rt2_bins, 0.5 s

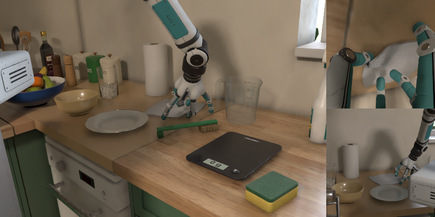R 529 -477 33, 48 12 -87, 84 21 50, 43, tips 0 -34 147, 89 -29 145, 16 22 146, -15 22 147, -89 -29 145. Camera -507 -408 390, 95 1 -32, -1 -100 -5

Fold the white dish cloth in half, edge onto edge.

0 128 128 128 128 128 128 203 128 134 128 128 128 128 128 128 128 128 128 128 128 128 128
